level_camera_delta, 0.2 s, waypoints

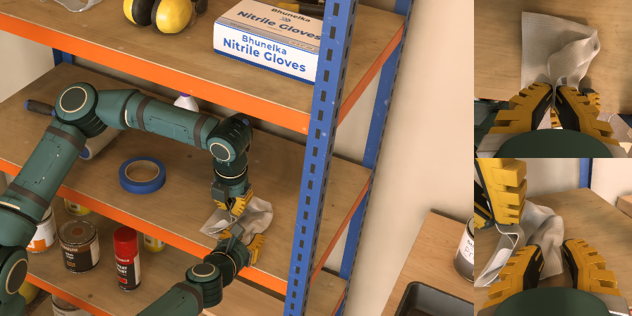R 65 1036 1007, 44 21 87, 89 0 -46, 28. L 30 975 1045, 7 99 12, 87 0 -49, 1. Camera 2006, 3 63 78, 100 -4 0

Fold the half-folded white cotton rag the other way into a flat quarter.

R498500501501500499481 L500500500500500500501
